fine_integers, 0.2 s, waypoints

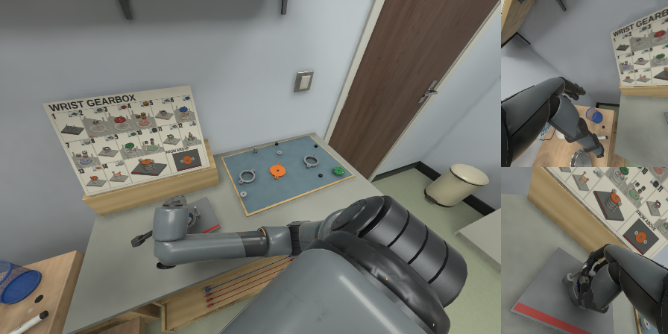R 497 -41 47, 6 -2 -100, 97 -23 7, 4, tips 16 31 107, 25 58 109, 6 45 64, -14 43 57. L 480 218 432, 0 0 -100, -92 -40 0, 96, tips 17 13 122, 29 -106 123, 6 -107 125, -18 -107 121. Base. Head -38 45. Camera 114 -50 601, 55 -44 -71, -62 -78 0
49691,-4114,4718,24188,19150,542,390,1595,3114,10738,2492,5789,10938,560,4519,6370,-1355,4277,5655,47987,21790,43192,26220,-17263,-37,9600,1685,1264,12196,2906,-10598,12349,560,-10690,12459,-1799,-10703,12099,0,0,0,-6710,7859

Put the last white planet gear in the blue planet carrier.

49282,-4156,4705,24195,19149,530,0,1995,4014,10338,2392,4789,10238,560,4469,6433,-1340,4241,5684,47984,21790,43193,26206,-17289,-40,9600,1684,1264,12196,2906,-10598,12349,560,-10690,12459,-1799,-10703,12099,-1,-3,-1,-6704,7861
